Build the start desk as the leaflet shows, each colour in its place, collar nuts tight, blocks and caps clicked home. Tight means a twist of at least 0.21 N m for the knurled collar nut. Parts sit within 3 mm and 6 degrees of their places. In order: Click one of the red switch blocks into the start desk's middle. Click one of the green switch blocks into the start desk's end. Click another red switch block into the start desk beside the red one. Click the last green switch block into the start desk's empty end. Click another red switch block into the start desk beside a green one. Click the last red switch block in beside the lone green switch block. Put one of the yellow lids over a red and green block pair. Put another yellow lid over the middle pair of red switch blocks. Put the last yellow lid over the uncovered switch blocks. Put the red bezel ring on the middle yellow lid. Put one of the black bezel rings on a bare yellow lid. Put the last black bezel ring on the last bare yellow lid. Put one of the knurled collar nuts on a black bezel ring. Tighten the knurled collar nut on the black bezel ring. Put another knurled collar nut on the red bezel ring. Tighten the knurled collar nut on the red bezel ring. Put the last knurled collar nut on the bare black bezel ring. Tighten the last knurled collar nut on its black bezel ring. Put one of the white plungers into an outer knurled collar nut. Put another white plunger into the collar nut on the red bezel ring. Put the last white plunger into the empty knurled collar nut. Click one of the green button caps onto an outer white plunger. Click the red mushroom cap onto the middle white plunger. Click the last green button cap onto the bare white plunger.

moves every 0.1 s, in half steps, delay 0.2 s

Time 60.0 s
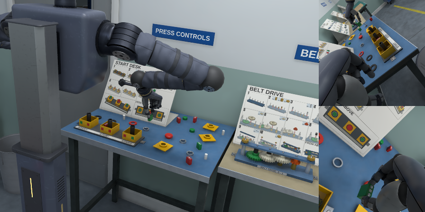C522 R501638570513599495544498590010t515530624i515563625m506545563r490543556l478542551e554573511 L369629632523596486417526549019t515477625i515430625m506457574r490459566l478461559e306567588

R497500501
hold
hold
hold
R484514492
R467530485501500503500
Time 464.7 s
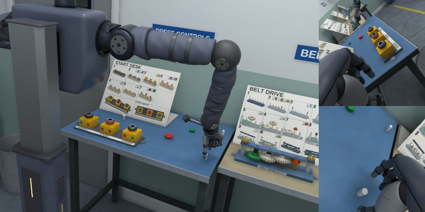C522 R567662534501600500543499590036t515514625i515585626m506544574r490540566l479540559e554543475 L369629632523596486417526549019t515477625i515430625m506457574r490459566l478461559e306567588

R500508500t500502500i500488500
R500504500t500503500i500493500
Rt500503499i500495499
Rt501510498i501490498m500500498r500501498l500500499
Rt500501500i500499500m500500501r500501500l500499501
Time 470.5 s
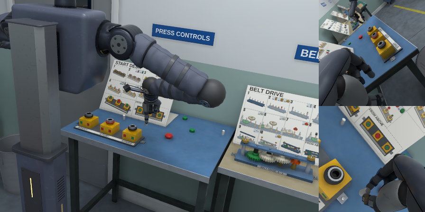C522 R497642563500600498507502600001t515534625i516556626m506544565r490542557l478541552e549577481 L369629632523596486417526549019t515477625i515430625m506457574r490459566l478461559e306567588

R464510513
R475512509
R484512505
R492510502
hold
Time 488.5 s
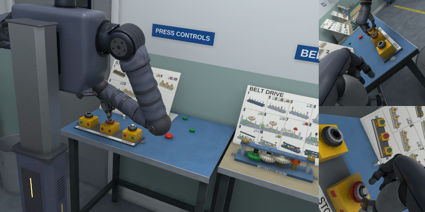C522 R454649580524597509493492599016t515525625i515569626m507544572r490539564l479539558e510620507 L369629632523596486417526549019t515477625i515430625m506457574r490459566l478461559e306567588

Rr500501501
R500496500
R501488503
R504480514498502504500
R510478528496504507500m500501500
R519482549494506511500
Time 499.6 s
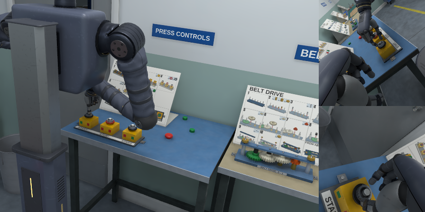C522 R426649593497600506476494597015t515526625i515569625m506542573r490540566l479539559e498622522 L369629632523596486417526549019t515477625i515430625m506457574r490459566l478461559e306567588

R503490499m500501501
R501482498i500505500
R500476500
R504472500
R515472497
R532476492
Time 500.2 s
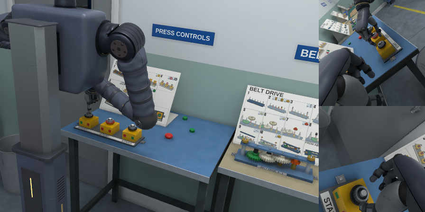C522 R426646593497600506476494597026t515519625i515575625m506544574r490540566l479539559e497622523 L369629632523596486417526549019t515477625i515430625m506457574r490459566l478461559e306567588

R553482485
R572488479
R586490478e579474463
R594492477
R597494479
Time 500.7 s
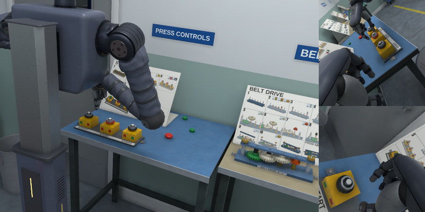C522 R437640590497600506476494597026t515519625i515575625m506544574r490540566l479539559e507620519 L369629632523596486417526549019t515477625i515430625m506457574r490459566l478461559e306567588

R595496478
R593494479
R594496480498502499500
R594500484498504499500e570432449
R596504490498506499500
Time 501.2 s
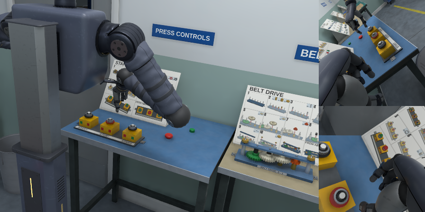C522 R463638584497600506475493597026t515519625i515575625m506544574r490540566l479539559e529608505 L369629632523596486417526549019t515477625i515430625m506457574r490459566l478461559e306567588

R597506497498508499500
R595508501498508499500
R596508506496508498500
R598510507496510498500
R599510505498510499500
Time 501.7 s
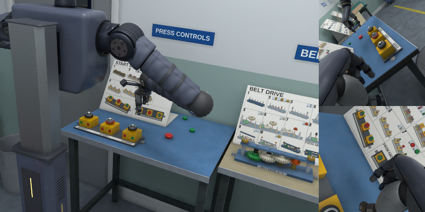C522 R490639582498600505481495598026t515519625i515575625m506544574r490540566l479539559e545589493 L369629632523596486417526549019t515477625i515430625m506457574r490459566l478461559e306567588

R597512504496510500500
R596510506496510500500
R593512509498508499500
R592516515
R588524522498502499500
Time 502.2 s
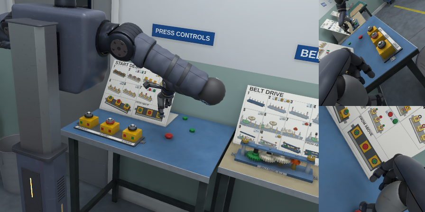C522 R517642584499600501490499599026t515519625i515575625m506544574r490540566l479539559e551576488 L369629632523596486417526549019t515477625i515430625m506457574r490459566l478461559e306567588

R586532530
R583536535500502500500
R581536536
R573534534
R565534530501500498500
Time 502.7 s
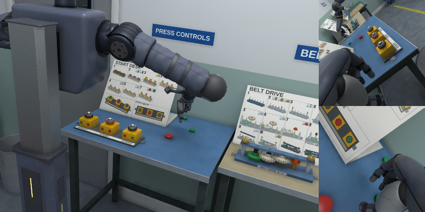C522 R541649590499600500493500600026t515519625i515575625m506544574r490540566l479539559e552575492 L369629632523596486417526549019t515477625i515430625m506457574r490459566l478461559e306567588

R551532523
R533528515
R519524508
R509518505
R504510502
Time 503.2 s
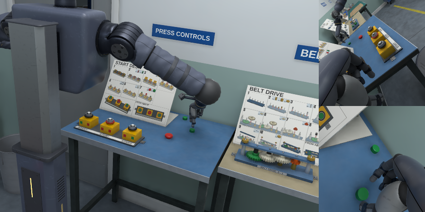C522 R557658598499600500493500600026t515519625i515575625m506544574r490540566l479539559e550582501 L369629632523596486417526549019t515477625i515430625m506457574r490459566l478461559e306567588

R502504501
hold
hold
hold
R500504500
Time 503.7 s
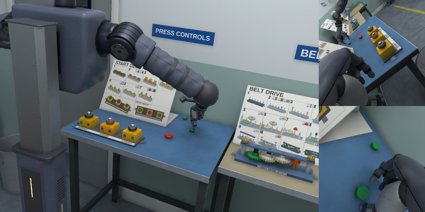C522 R558661599500600500493500600026t515519625i515575625m506544574r490540566l479539559e549584502 L369629632523596486417526549019t515477625i515430625m506457574r490459566l478461559e306567588

R502510501
R501514503
R499514502
R499514502
R500514500
R500512500
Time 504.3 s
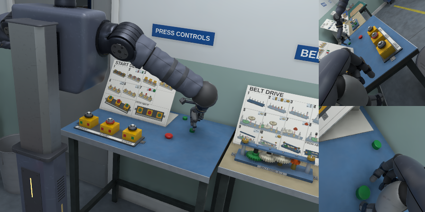C522 R558663599500600500493500600026t515519625i515575625m506544574r490540566l479539559e548585503 L369629632523596486417526549019t515477625i515430625m506457574r490459566l478461559e306567588

R500512500
R500510500
R500508500
hold
hold
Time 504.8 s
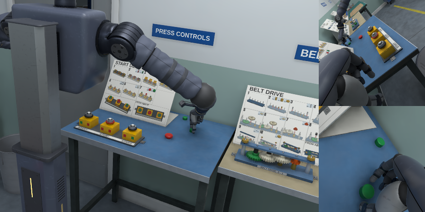C522 R558667599500600500493500600026t515519625i515575625m506544574r490540566l479539559e547587504 L369629632523596486417526549019t515477625i515430625m506457574r490459566l478461559e306567588

hold
Rt500507500i500495500
hold
Rt500506500i500495500
Rt500505500i500495500
Rt500505500i500495500
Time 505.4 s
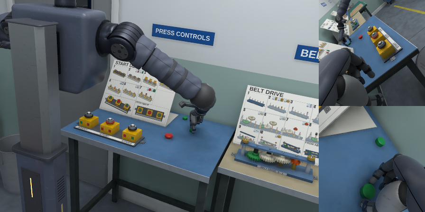C522 R558667599500600500493500600018t515525625i515571625m506544574r490540566l479539559e547587505 L369629632523596486417526549019t515477625i515430625m506457574r490459566l478461559e306567588

Rt500505500i500495500
Rt500503499i500497499
Rt501509497i501490497m500500498r500501498l500500498
Rt501515495i502484495m500500497r500500497
R502496501t501517495i502483495m500500497r500500497l501500497
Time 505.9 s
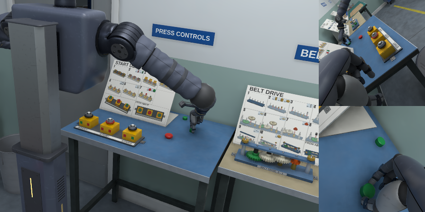C522 R558667599500600500493500600013t515528625i515567626m506544574r490540566l479539559e547587504 L369629632523596486417526549019t515477625i515430625m506457574r490459566l478461559e306567588

R502492501m500500497r500500497
R500486500m500500497r500500497l501501498
R498484499m500500497r500500497l501501498
R500478500m500500497r500500497l500500498
R500476500m500500497r500500497l500500498
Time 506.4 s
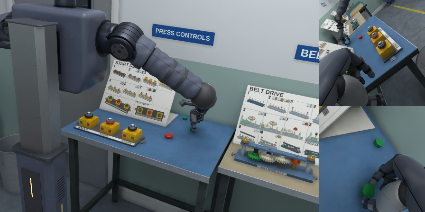C522 R558665599500600500493500600011t515529624i515566625m506544569r490540561l479540555e548586504 L369629632523596486417526549019t515477625i515430625m506457574r490459566l478461559e306567588

R500484500
R500494500m500500497r499501498l500501498
hold
hold
R492482494m500501498r500501499l500501499
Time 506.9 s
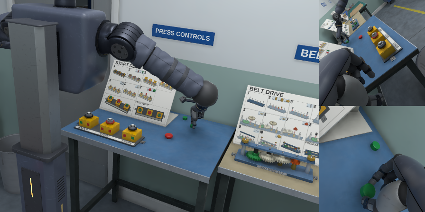C522 R558661599500600500493500600011t515529624i515566625m507544565r490541558l479541552e549584503 L369629632523596486417526549019t515477625i515430625m506457574r490459566l478461559e306567588

R480464487e516470479
R464452479
R446450474503500499500r500502499
R429456467
R419464464
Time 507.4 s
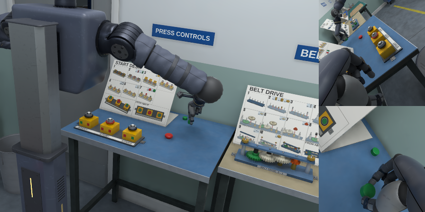C522 R553653596500600501493499600012t515529624i515566625m507545562r490542556l478542551e551579499 L369629632523596486417526549019t515477625i515430625m506457574r490459566l478461559e306567588

R416470462503500499500
R413472463
R412474465
R411476467500500500500
R409482475501500498500
